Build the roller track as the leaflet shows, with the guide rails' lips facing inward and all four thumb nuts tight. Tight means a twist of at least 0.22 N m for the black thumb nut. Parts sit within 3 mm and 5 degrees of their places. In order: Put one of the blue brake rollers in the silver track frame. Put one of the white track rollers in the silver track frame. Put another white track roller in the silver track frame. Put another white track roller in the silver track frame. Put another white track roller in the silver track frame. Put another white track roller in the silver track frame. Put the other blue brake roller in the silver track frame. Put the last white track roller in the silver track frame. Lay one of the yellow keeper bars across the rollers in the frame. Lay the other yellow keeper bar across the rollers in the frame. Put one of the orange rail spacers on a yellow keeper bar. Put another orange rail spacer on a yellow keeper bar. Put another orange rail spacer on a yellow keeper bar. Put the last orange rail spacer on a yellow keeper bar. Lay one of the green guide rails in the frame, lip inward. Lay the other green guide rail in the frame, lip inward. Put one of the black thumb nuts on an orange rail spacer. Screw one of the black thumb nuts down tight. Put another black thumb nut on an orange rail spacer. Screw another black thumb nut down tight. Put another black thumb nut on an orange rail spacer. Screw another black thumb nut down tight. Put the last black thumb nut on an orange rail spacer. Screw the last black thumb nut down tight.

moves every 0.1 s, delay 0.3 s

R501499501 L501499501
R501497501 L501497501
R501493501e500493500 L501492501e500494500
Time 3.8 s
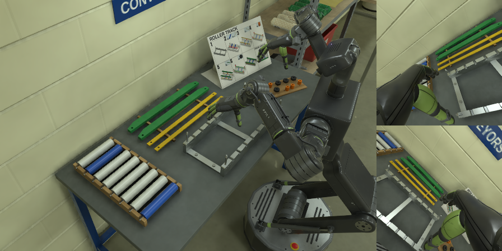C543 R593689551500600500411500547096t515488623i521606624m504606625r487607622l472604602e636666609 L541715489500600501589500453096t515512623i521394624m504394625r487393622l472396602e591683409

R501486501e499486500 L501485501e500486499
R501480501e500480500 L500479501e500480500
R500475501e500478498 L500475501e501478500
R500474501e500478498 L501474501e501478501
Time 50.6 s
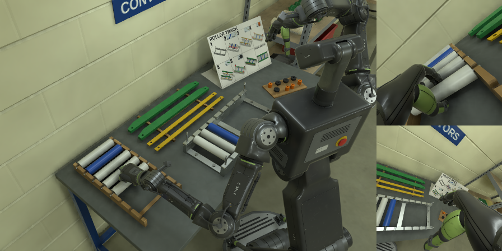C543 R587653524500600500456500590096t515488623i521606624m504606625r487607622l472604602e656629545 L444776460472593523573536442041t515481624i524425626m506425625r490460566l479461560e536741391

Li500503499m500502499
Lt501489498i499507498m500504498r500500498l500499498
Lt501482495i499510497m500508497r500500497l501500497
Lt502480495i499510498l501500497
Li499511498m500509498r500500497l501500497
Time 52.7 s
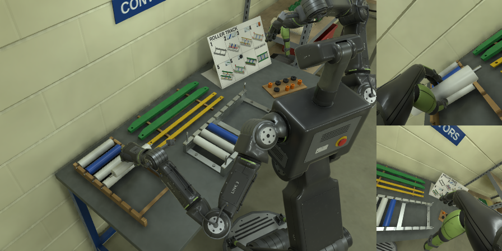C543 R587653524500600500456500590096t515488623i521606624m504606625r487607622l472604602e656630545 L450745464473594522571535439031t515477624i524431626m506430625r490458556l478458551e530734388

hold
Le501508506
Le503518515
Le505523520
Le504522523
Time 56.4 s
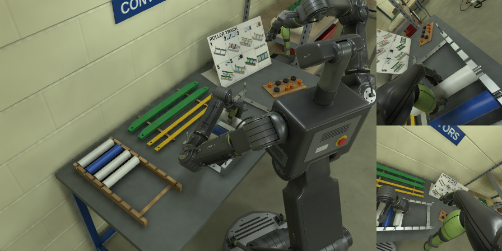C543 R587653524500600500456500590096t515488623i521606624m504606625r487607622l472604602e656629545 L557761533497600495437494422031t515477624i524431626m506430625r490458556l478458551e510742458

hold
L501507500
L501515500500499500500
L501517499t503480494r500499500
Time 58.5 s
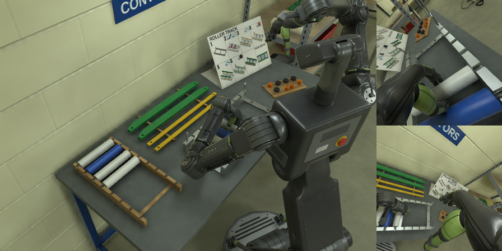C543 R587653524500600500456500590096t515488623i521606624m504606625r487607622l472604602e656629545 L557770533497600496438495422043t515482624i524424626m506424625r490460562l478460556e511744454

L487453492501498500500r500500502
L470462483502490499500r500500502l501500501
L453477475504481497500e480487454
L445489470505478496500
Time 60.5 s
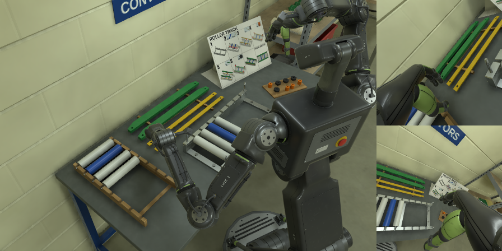C543 R587653524500600500456500590096t515488623i521606624m504606625r487607622l472604602e656630545 L467748485489597523544525414043t515482624i524425626m506424625r490460566l479461560e521733393

L453520475504481504500
L462530479503485503500
L478534488501491502500
L492531496
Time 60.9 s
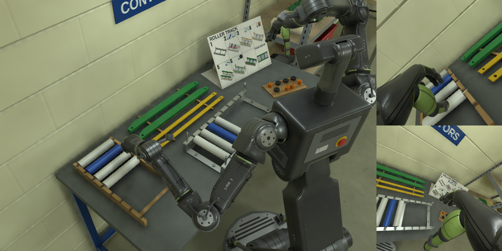C543 R587653524500600500456500590096t515488623i521606624m504606625r487607622l472604602e656630545 L441752471476594524569534436043t515482624i524425626m506424625r490460566l479461560e523737396

L500519500
hold
hold
hold
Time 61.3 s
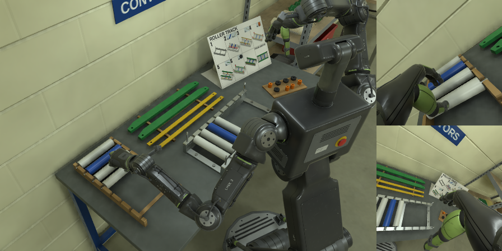C543 R587653524500600500456500590096t515488623i521606624m504606625r487607622l472604602e656630545 L435764467472593523573536442043t515482624i524425626m506424625r490460566l479461560e525741398

L500507502
L499515503
L499517503
L499516503
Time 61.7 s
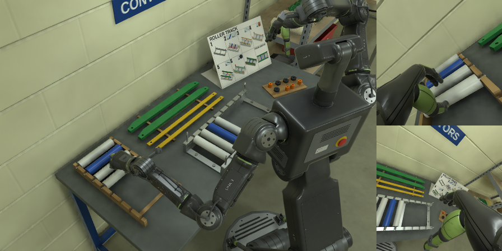C543 R587653524500600500456500590096t515488623i521606624m504606625r487607622l472604602e656630545 L435765468472593523573536442043t515482624i524425626m506424625r490460566l479461560e526742399

L499514502
L499512502
L500507501
hold
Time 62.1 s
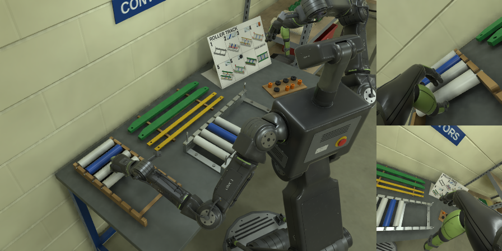C543 R587653524500600500456500590096t515488623i521606624m504606625r487607622l472604602e656630545 L434773469472593523573536442043t515482624i524425626m506424625r490460566l479461560e526743401

L501499500
L501498500
hold
hold
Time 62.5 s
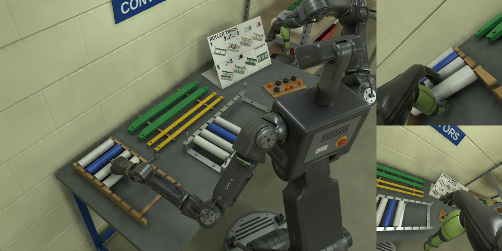C543 R587653524500600500456500590096t515488623i521606624m504606625r487607622l472604602e656630545 L433775469472593523573536442043t515482624i524425626m506424625r490460566l479461560e526744402

hold
L502498499
hold
L501498500
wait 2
Lt500495500i500506500m500505500
hold
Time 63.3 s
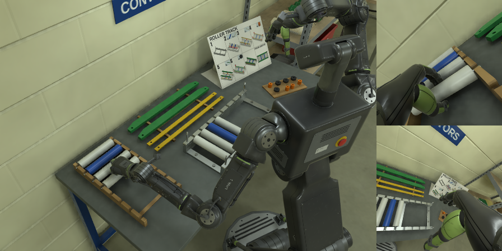C543 R587653524500600500456500590096t515488623i521606624m504606625r487607622l472604602e656630545 L433775469472593523573536442043t515482624i524425626m506424625r490460566l479461560e526744402

Li500506500m500505500
Lt499500500i499500500m500505500
Lt500497500i499503500m500501500
Lt501489498i499506498m500504498r500500498l500499498
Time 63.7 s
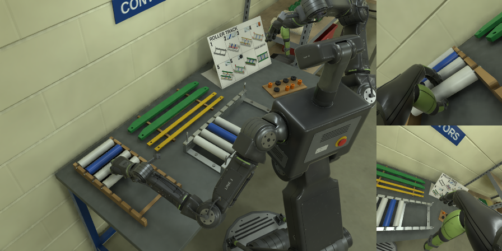C543 R587653524500600500456500590096t515488623i521606624m504606625r487607622l472604602e656630545 L433775469472593523573536442035t515479624i524429626m506429625r490460566l479461560e526744402

Lt502481495i499510497m500507497r500500497l501500497
Lt502480495i499510497m500508497r500500497l501500497
Lt501480495i499511497m500509497r500500497l501499497
Li499511498r500500497l501500497
Lr500500497l500500498
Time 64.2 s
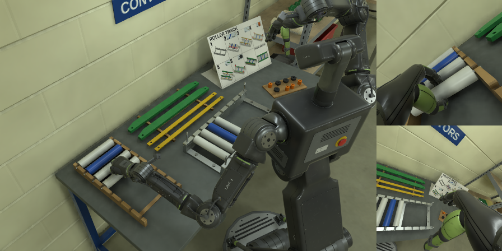C543 R587653524500600500456500590096t515488623i521606624m504606625r487607622l472604602e656630545 L433775469472593523573536442032t515477624i524430625m506430625r490460563l479461557e526744402

Lr500500497l500500498
L502491500
L502479500r500499498l500499498
L503464501
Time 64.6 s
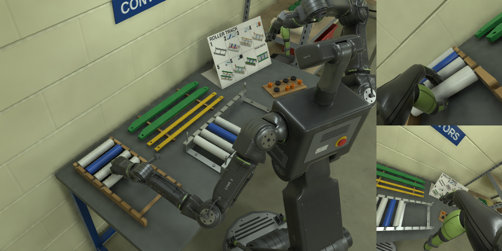C543 R587653524500600500456500590096t515488623i521606624m504606625r487607622l472604602e656630545 L433775469472593523573536442032t515477624i524430626m506430625r490460559l479460554e526744402

L506453503
L516452512500504500500t502480495r499499498l500499499
L532465524499509500500
L543480534499513499500
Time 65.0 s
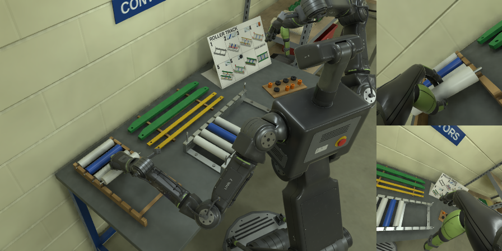C543 R587653524500600500456500590096t515488623i521606624m504606625r487607622l472604602e656630545 L435760470472593523573536442032t515477624i524431626m506430625r491459558l479459552e524741400

L549489538499514499500r500498499l500499499
L550494539499515499500
L549497538500514499500
L549497538500514499500
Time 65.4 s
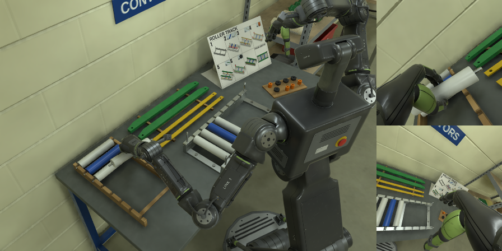C543 R587653524500600500456500590096t515488623i521606624m504606625r487607622l472604602e656630545 L453752486477594526561534429032t515477624i524431626m506430625r490457556l478458551e522740399

L550497539500514499500
L550497538499514500500
L552497539499514500500
L551496538499514499500
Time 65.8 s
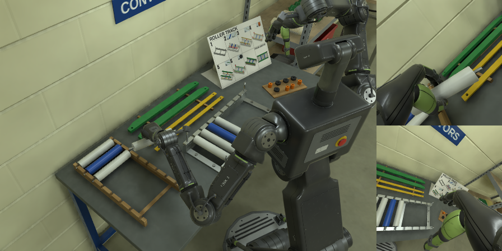C543 R587653524500600500456500590096t515488623i521606624m504606625r487607622l472604602e656630545 L471752501483594529547533418032t515477624i524431626m506430625r490457556l478458551e520741403

L551496537500514499500
L546497532500513499500
L537497524500510500500
L529497518500507500500
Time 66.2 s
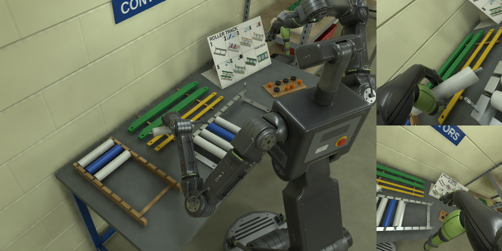C543 R587653524500600500456500590096t515488623i521606624m504606625r487607622l472604602e656630545 L493751518490595530530531410032t515477624i524431626m506430625r490457556l478458551e515742412

L527497517500507499500
L520498513500506499500t503480495
L510498506500503500500
hold
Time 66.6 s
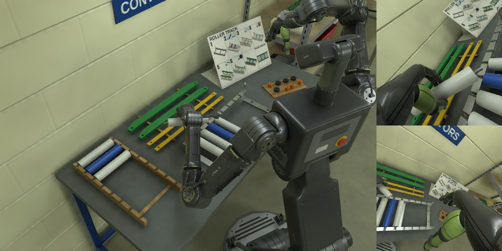C543 R587653524500600500456500590096t515488623i521606624m504606625r487607622l472604602e656630545 L507751527494595530518531407032t515477624i524431626m506430625r490457556l478458551e513744421

L501498499
hold
hold
hold
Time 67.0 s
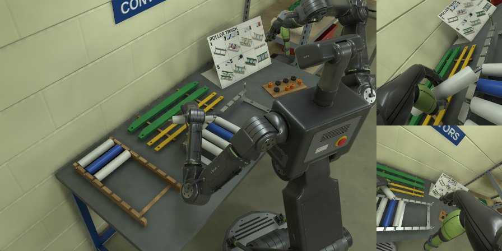C543 R587653524500600500456500590096t515488623i521606624m504606625r487607622l472604602e656630545 L509751529495595530516530406032t515478624i524431626m506430625r490457556l478458551e513744423

Le490489496
Le477475491
Le472466490
L502498499e474464492
Le476463494
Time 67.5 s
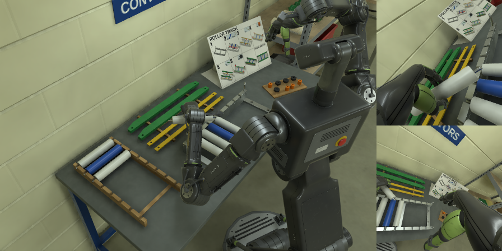C543 R587653524500600500456500590096t515488623i521606624m504606625r487607622l472604602e656630545 L509751529495595530516530406032t515478624i524431626m506430625r490457556l478458551e508739421

Le478465497
Le481467499
Le484468500
Le487470501
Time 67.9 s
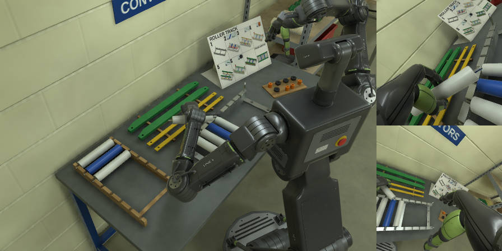C543 R587654524500600500456500590096t515488623i521606624m504606625r487607622l472604602e656630545 L509751529495595530516530406032t516478624i524431626m506430625r490457556l478458551e498724418

Le489474502
Le491477503
hold
Le498493502
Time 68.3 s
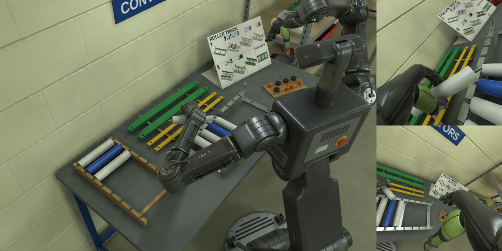C543 R587653524500600500456500590096t515488623i521606624m504606625r487607622l472604602e656630545 L509751529495595530516530406032t516478624i524431626m506430625r490457556l478458551e492712419

hold
hold
hold
L512498506500503500500m499508498
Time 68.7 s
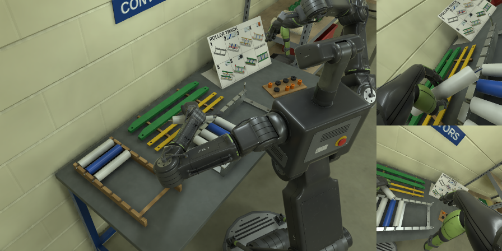C543 R587653524500600500456500590096t515488623i521606624m504606625r487607622l472604602e656630545 L509751529495595530516531406032t516478624i524431626m506430625r490457556l478458551e490708419

L524498513500506500500
L529498517499508500500
L530498518499508500500
L538497524499511500500
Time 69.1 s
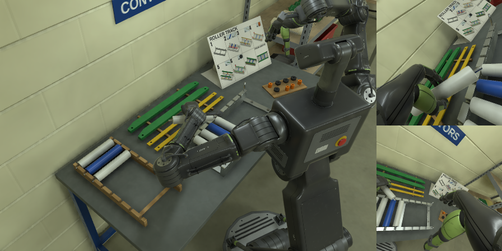C543 R587653524500600500456500590096t515488623i521606624m504606625r487607622l472604602e656630545 L513751532497595530512530405032t516478624i524431626m506430625r490457556l478458551e491712423

L549496529499515500500
L555496531499516500500
L556497530499516500500
L556497530499516500500e516512552
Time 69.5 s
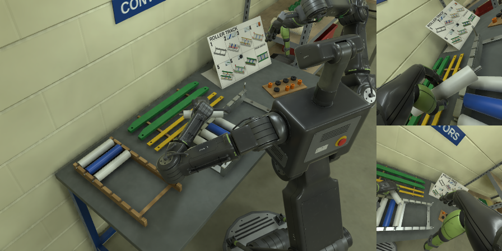C543 R587653524500600500456500590096t515488623i521606624m504606625r487607622l472604602e656630545 L530750543502596528495529404032t516478624i524431626m506430625r490457556l478458551e493723438

L554496529500516501500e518507551
L555496528500516501500e521505551
L555497527499516500500
L556498528499516500500
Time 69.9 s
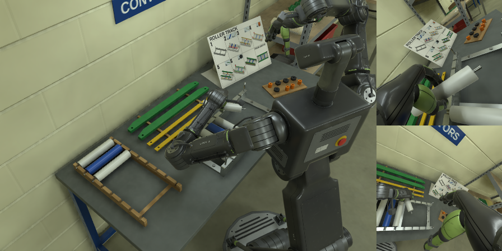C543 R587653524500600500456500590096t515488623i521606624m504606625r487607622l472604602e656629545 L550750555507596526475527407032t516478624i524431626m506430625r490457556l478458551e500729462

L556500529499516500500
L554507527500516500500
L547514523500514500500
L532521515500509500500
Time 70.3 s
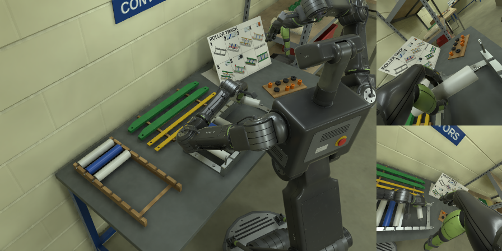C543 R587653524500600500456500590096t515488623i521606624m504606625r487607622l472604602e656629545 L577750569513597521451524417032t516478624i524431626m506430625r490457556l478458551e512729483

L514523506
L504516501
hold
Lt501480495
